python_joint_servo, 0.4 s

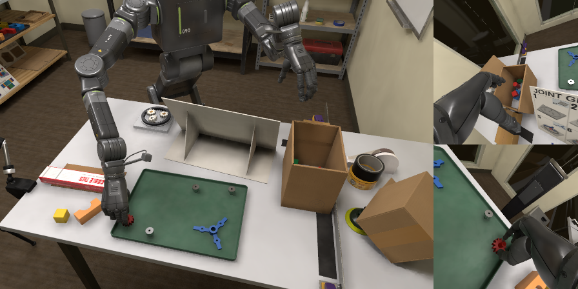R joints 66 49 -83 48 67 -35 31, 615 -507 39, 0 0 -100, 94 -34 0, 14, tips 15 26 124, 16 67 126, 6 44 75, -10 41 66, -21 39 59. L joints 72 4 -30 76 19 -103 29, 622 83 351, 0 0 -100, -100 0 0, 96, tips 15 12 123, 21 -106 124, 4 -106 125, -13 -107 122, -28 -104 102. Torso joints 304. Base. Camera 1244 -533 871, -64 36 -67, 47 88 2
right.servo_j([1.154, 0.852, -1.455, 0.831, 1.164, -0.612, 0.544])
right.gripper.move(0.014)
right.move_thumb(0.015, 0.026, 0.124)
right.move_index(0.016, 0.067, 0.126)
right.move_middle(0.006, 0.044, 0.075)
right.move_ring(-0.010, 0.041, 0.066)
right.move_little(-0.021, 0.039, 0.059)
left.servo_j([1.252, 0.073, -0.521, 1.330, 0.340, -1.800, 0.500])
left.gripper.move(0.096)
left.move_thumb(0.015, 0.012, 0.123)
left.move_index(0.021, -0.106, 0.124)
left.move_middle(0.004, -0.106, 0.125)
left.move_ring(-0.013, -0.107, 0.122)
left.move_little(-0.028, -0.104, 0.102)
torso.move(0.304)
base.move(0.000, 0.000, 0.000)

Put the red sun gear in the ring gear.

right.servo_j([1.149, 0.851, -1.455, 0.830, 1.162, -0.608, 0.545])
right.move_thumb(0.015, 0.026, 0.125)
right.move_index(0.015, 0.067, 0.126)
right.move_middle(0.006, 0.044, 0.074)
